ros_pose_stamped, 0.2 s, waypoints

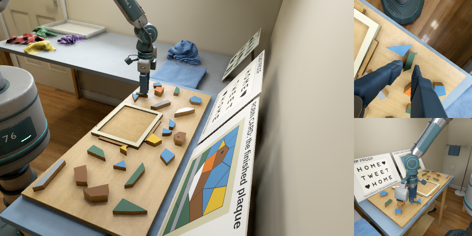R 296 512 56, 0 0 -100, -51 86 0, 26. Camera 887 -199 554, -41 71 -58, 83 55 9
pose: {position: {x: 0.2961, y: 0.5120, z: 0.0557}, orientation: {x: 0.266, y: -0.964, z: -0.001, w: 0.002}}
gripper: {position: 0.0256}

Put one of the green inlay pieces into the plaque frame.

pose: {position: {x: 0.2977, y: 0.5111, z: 0.0510}, orientation: {x: 0.263, y: -0.965, z: -0.001, w: 0.001}}
gripper: {position: 0.0276}
